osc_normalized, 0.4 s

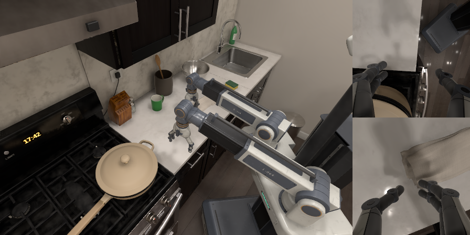R 382 -551 57, -2 0 -100, -95 -31 2, 29, tips 0 -23 145, 12 23 147, -12 22 147. L 502 -175 156, 1 -2 -100, -71 70 -2, 100, tips 0 59 145, 12 -58 147, -12 -58 147. Camera 610 447 952, -9 -71 -69, -99 11 2

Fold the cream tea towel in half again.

[-0.015, 0.013, -0.005, 0.004, -0.001, -0.440, 0.54, 0.000, 0.000, 0.000, 0.000, 0.000, 0.000, 0.000, 0.000, 0.000, 0.000, 0.000, 0.000, 0.000, 0.000, 0.000, -0.59, 0.000, 0.000, 0.000, 0.000, 0.000, 0.000, 0.000, 0.000, 0.000]
